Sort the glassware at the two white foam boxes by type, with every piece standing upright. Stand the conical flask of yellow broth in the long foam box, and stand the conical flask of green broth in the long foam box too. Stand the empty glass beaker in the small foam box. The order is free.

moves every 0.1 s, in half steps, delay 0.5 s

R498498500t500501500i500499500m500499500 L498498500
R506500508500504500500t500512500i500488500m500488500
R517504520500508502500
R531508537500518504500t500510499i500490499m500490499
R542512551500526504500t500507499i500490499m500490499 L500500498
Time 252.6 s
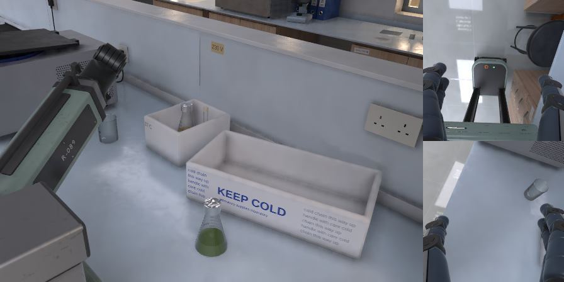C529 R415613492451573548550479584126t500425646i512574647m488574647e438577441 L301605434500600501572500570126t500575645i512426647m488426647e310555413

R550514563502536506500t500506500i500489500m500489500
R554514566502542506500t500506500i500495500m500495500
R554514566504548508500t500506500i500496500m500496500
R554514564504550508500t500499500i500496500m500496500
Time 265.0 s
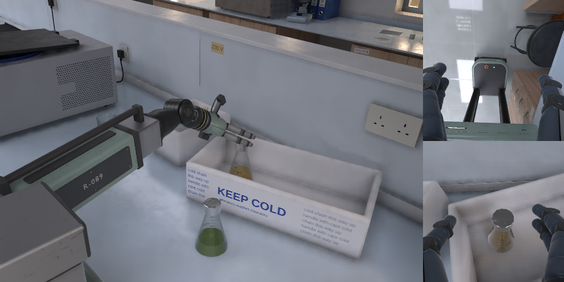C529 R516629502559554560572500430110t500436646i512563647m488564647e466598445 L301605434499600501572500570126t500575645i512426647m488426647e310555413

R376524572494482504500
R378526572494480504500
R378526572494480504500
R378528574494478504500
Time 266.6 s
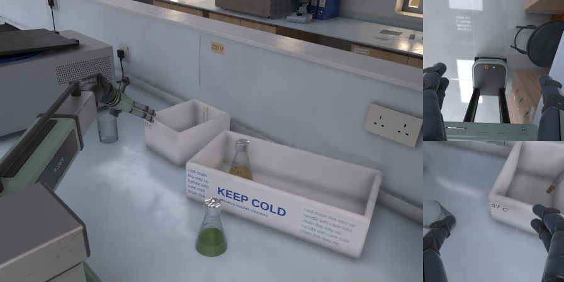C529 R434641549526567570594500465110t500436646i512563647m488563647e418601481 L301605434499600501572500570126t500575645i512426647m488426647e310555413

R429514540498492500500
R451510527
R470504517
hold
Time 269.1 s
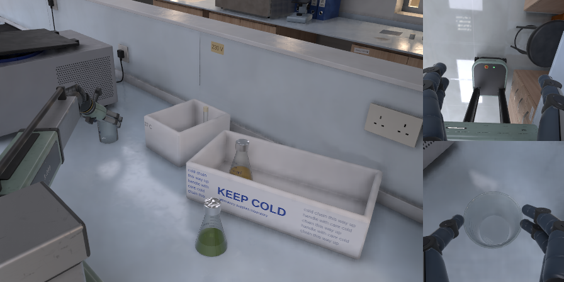C529 R406661573517569570597500476081t500450646i512548647m488547647e399617505 L300605434500600501572500570126t500575645i512426647m488426647e310555413

Rm500495500
Rt500502500i500496500m500495500
Ri500496500m500495500
Rt500502500i500496500m500495500
Rt500504500i500496500m500495500
Rt500505500i500495500m500495500
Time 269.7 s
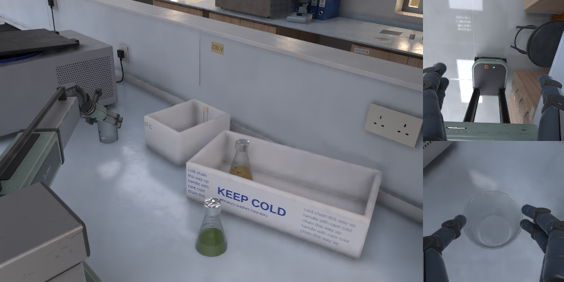C529 R406661573517569570597500476075t500454646i512546647m488545647e399617505 L300605434500600501572500570126t500575645i512426647m488426647e310555413

Rt500499500i500495500m500500499
Rt500501500i500500499m500499500
Rt500508499i500496499m500494499
Rt500515498i500491499m500489499
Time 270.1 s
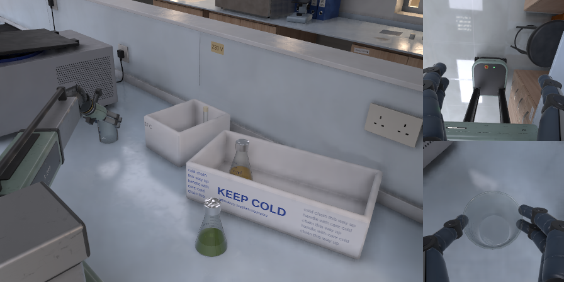C529 R406661573517569570597500476067t500456646i512541647m488540647e399617505 L300605434500600501572500570126t500575645i512426647m488426647e310555413

R498496498t500519497i500487498m500486498
R498486498t500517498
R498474498t500518497i500486498m500485498
R500456498
R500444498
R500438500
R500444500
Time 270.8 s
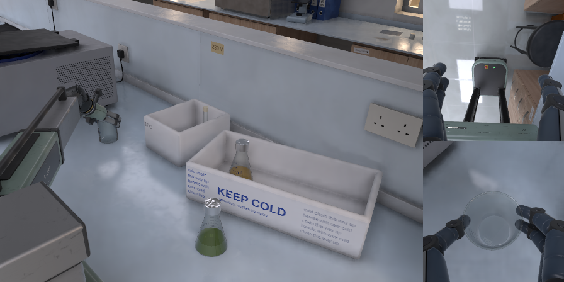C529 R406661573517569570597500476064t500458645i512539646m488539646e399617505 L300605434500600501572500570126t500575645i512426647m488426647e310555413

R500458500
hold
hold
hold
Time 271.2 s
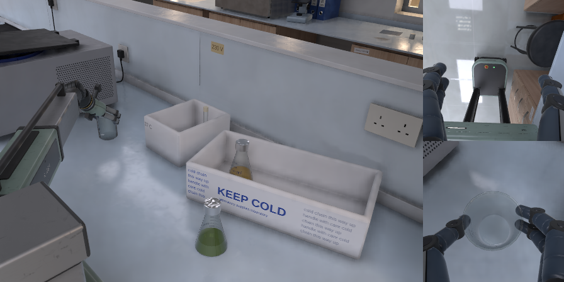C529 R406655573517569570597500476064t500458645i512539646m488539646e399611505 L300605434500600501572500570126t500575645i512426647m488426647e310555413

hold
R500482498
R504464498
R516442496
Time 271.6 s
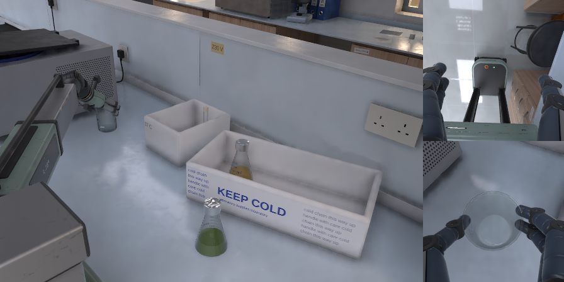C529 R406649573517569570597500476064t500458645i512539646m488539646e399607505 L300605434500600501572500570126t500575645i512426647m488426647e310555413

R530426493
R554418490500502500500
R576414490
R600420487
R612428485500502500500
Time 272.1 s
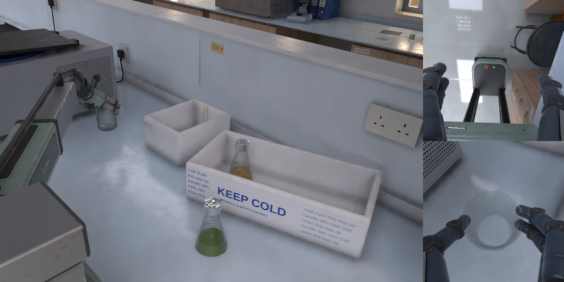C529 R407646573517569570597500476064t500458645i512539646m488539646e399603505 L300605434500600501572500570126t500575645i512426647m488426647e310555413

R622438482500504500500
R626448482
R628456482500504500500
R630462482
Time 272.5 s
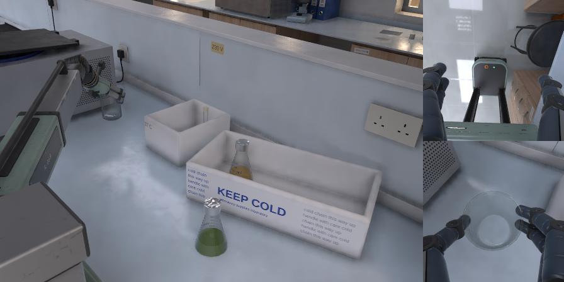C529 R416633572518569570597500476064t500458645i512539646m488539646e408592504 L300605434500600500572500570126t500575645i512426647m488426647e310555413

R632470482500504500500
R632482482
R630502482500504500500
R622526482
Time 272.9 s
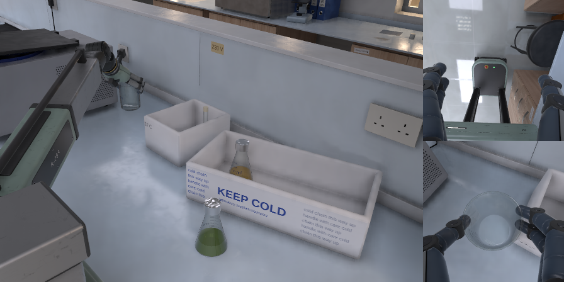C529 R436623569519569569597500474064t500458645i512539646m488539646e425584502 L300605434500600501572500570126t500575645i512426647m488426647e310555413

R600562485
R574592488500504498500
R542614493
R518622495
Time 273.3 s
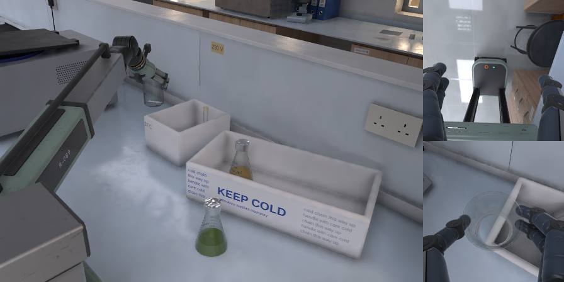C529 R458619566520570569596500473064t500458645i512539646m488539646e443582500 L301605434500600501572500570126t500575645i512426647m488426647e310555413

R504614498
R498600498
R498578498
R498560498
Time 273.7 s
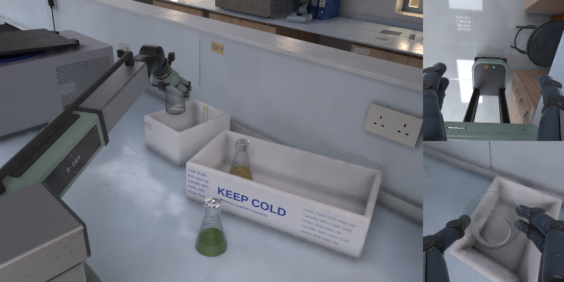C529 R474630564521570569596500471064t500458645i512539646m488539646e455593498 L301605434499600501572500570126t500575645i512426647m488426647e310555413

R498540498
R498526498
R498512498
hold
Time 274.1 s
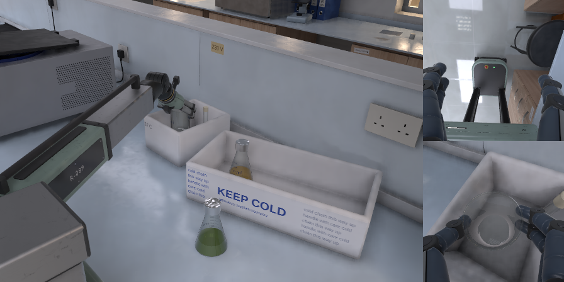C529 R476651564522570569595500470064t500458645i512539646m488539646e455608498 L301605434499600501572500570126t500575645i512426647m488426647e310555413

hold
Rt500513499i500490499m500488499
Rt500505500i500497500m500496500
R498494498t500499500i500501500m500501500
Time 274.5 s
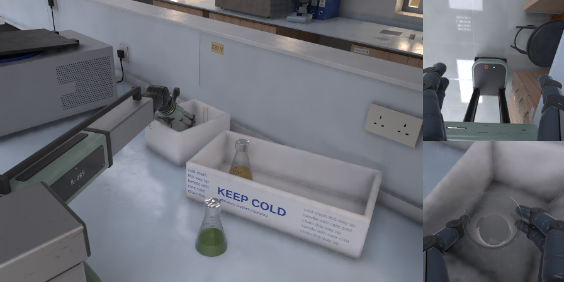C529 R476657564522570569595500470064t500458645i512539646m488539646e455613498 L301605434499600501572500570126t500575645i512426647m488426647e310555413

R498492498t500497500i500503500m500503500
R498486498t500495500i500505500m500505500
R498478496t500490500i500511500m500511500
R498458492t500493500i500509500m500509500
R500438484i500505500
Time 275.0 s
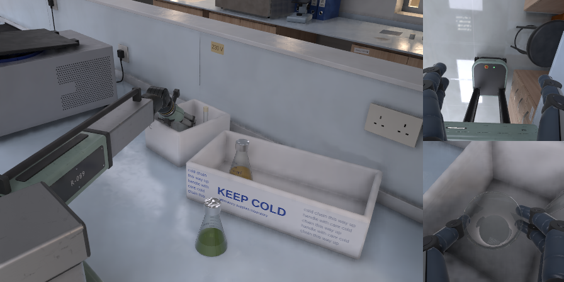C529 R476657564522570569595499470065t500457645i512540647m488540646e455613498 L301605434499600501572500570126t500575645i512426647m488426647e310555413

R503418466498496502500
R506408444492492504500
R514410418482486507500
R519422399472480507500
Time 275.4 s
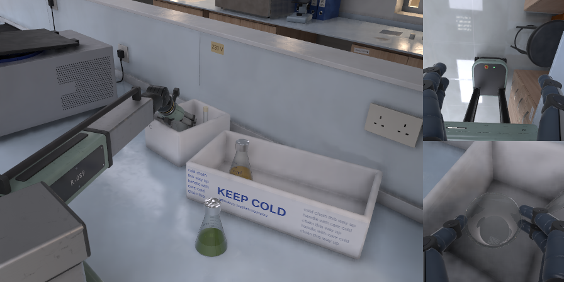C529 R476655564522570568595500470081t500450645i512548647m488547647e455611498 L301605434499600501572500570126t500575645i512426647m488426647e310555413

R523444391464474507500
R523462391462472507500
R521476397460470505500
R521486401460470503500
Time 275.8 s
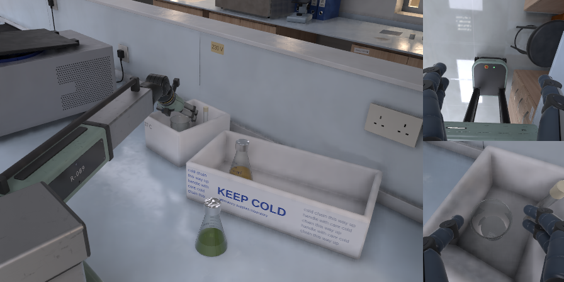C529 R476642558519571567596500473085t500448645i512550647m488551647e457598492 L301605434499600500572500570126t500575645i512426647m488426647e310555413

R519492407458470501500
R519496411458472501500
R520498415458472499500
R518498417458472497500
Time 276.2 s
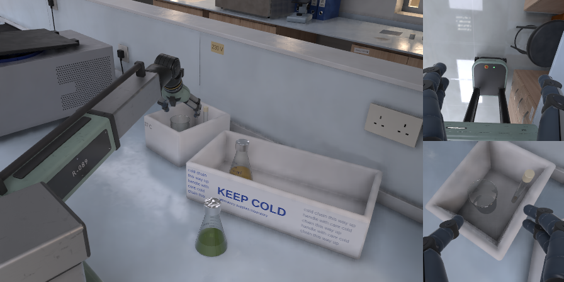C529 R480634540508583555599500486086t500448645i512550647m488551646e466586483 L301605434499600500572500570126t500575645i512426647m488426647e310555413

R518500419460472495500
R516500420460472493500
R516500422460472493500
R514498424460472491500
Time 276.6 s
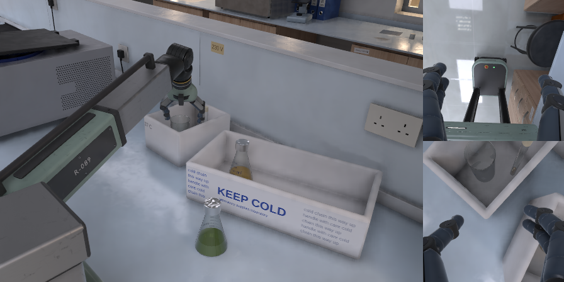C529 R483633524499594535600500503086t500448645i512550647m488551646e473580481 L301605434499600501572500570126t500575645i512426647m488426647e310555413

R514498424460472489500
R514498424462470487500
R512500424462470485500
R512500424461472483500
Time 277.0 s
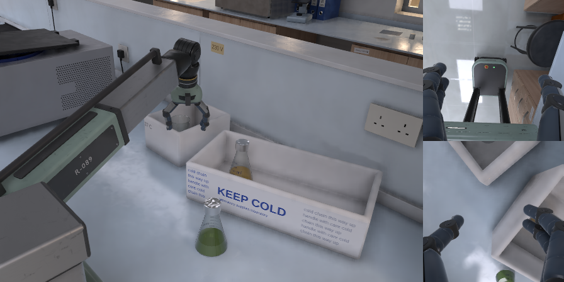C529 R486633510498599513598499519086t500448645i512550647m488551646e475578481 L301605434499600501572500570126t500575645i512426647m488426647e310555413

R512502422463472483500
R514502420463472481500
R516504418465472479500
R516506418465472479500
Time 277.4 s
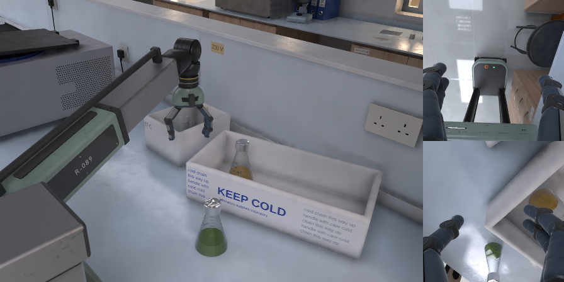C529 R488633497504600491594500535086t500448645i512550647m488551646e474578481 L301605434499600501572500570126t500575645i512426647m488426647e310555413

R514504416467472477500
R511498412467472475500
R511496406469472473500
R513498402469472473500
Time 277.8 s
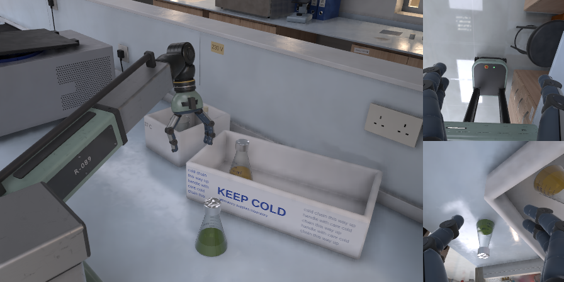C529 R491634484516595472586500550086t500448645i512550647m488551646e469582478 L301605434499600501572500570126t500575645i512426647m488426647e310555413

R515502396471472473500
R517502391473474473500
R517502395477476475500
R515502406481480479500
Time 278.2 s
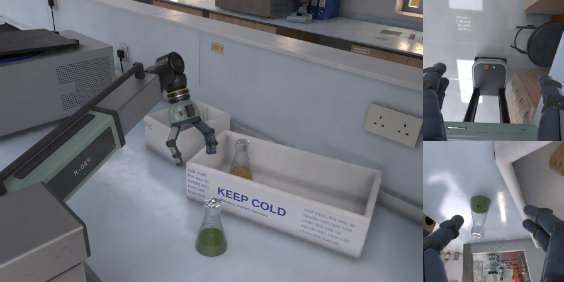C529 R494634469534585460577499564086t500448645i512550647m488551646e462588470 L301605434499600501572500570126t500575645i512426647m488426647e310555413

R512500424488486484500
R508500444492490488500
R505500468
R502498484
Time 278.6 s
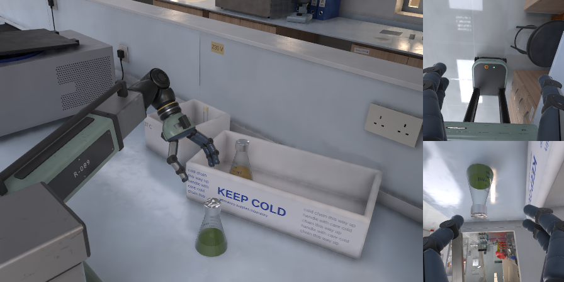C529 R497635452553571454566500575086t500448645i512550647m488551646e454596455 L301605434499600501572500570126t500575645i512426647m488426647e310555413

hold
R498498498
hold
hold
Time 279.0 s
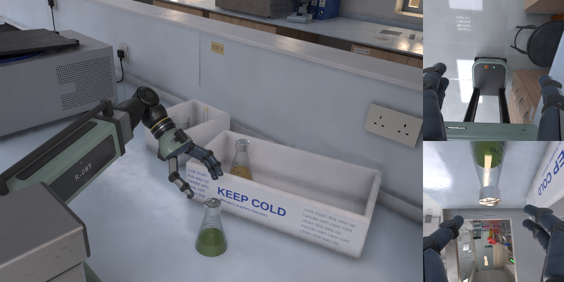C529 R500635439564562454559500581086t500448645i512550647m488551646e450600444 L301605434499600501572500570126t500575645i512426647m488426647e310555413

hold
hold
R498498500
R496498500
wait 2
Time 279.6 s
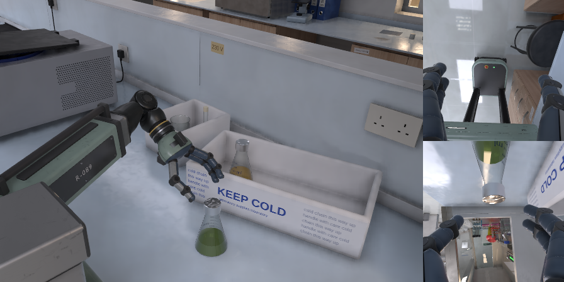C529 R500635438564562454559500581086t500448645i512550647m488551646e450600444 L301605434499600501572500570126t500575645i512426647m488426647e310555413

hold
R506516496t500509500i500494500m500494500
R514534492t500515500i500488500m500488500
R520554485i500488500m500488500
R522560483t500506500i500495500m500495500
R520556483t500503500i500495500m500495500
R516544488500500500500t500503500
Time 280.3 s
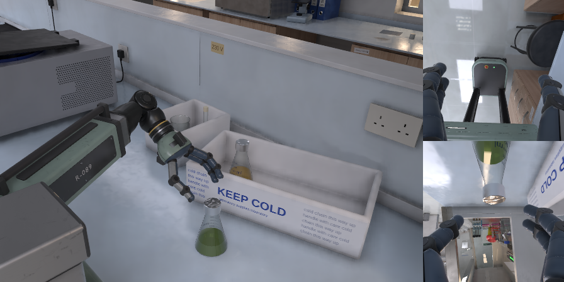C529 R500635438564562454559500581083t500450645i512549647m488550646e450600444 L301605434499600501572500570126t500575645i512426647m488426647e310555413

R510528492t500501500
Rt500506499i500496499m500496499
Rt500499500i500499500m500499500
hold
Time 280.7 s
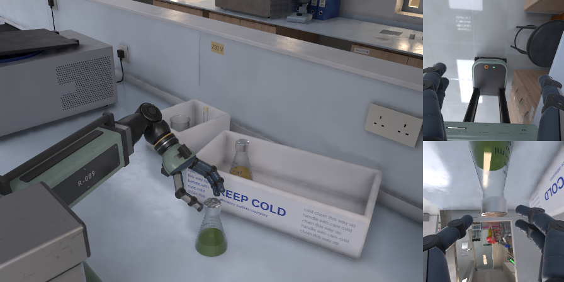C529 R504646436564562454559500581059t500462645i512538647m488538647e453607442 L301605434499600501572500570126t500575645i512426647m488426647e310555413

hold
Rt500505500i500495500m500495500
Rt500505500m500495500
Rt500505500i500495500m500495500
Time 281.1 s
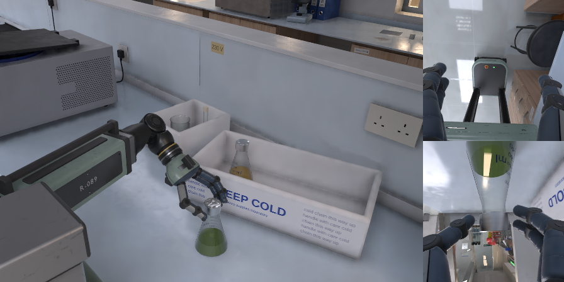C529 R505649435564562454559500581052t500466645i512535646m488535646e454610441 L301605434499600501572500570126t500575645i512426647m488426647e310555413

Rt500505500i500495500m500495500
Rt500505500i500495500m500495500
Rt500505500i500495500m500495500
Rt500505500i500495500m500495500
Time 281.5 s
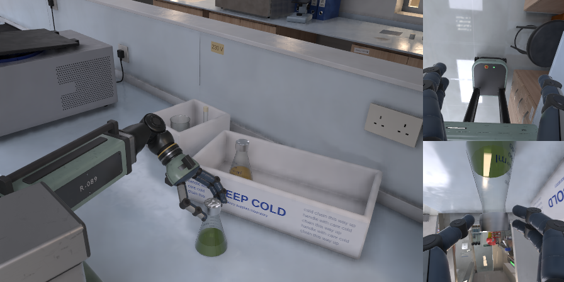C529 R505649435564562454559500581049t500467645i512532647m488533646e454610441 L301605434499600501572500570126t500575645i512426647m488426647e310555413

Rt500501500i500499500m500499500
Rt500508498i500494499m500494499
Rt500516495i500488497m500488497
Rt500522492i500483495m500483495
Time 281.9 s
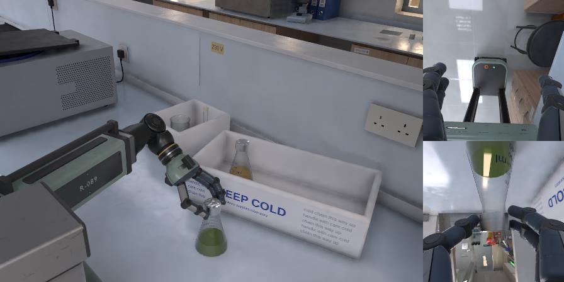C529 R505649435564562454559500581038t500472646i512527647m488528647e454610441 L301605434499600501572500570126t500575645i512426647m488426647e310555413

hold
R498492500t500522492i500482495m500482495
R498480500
R498464500i500483495
R498450500
R498442498
R498440498
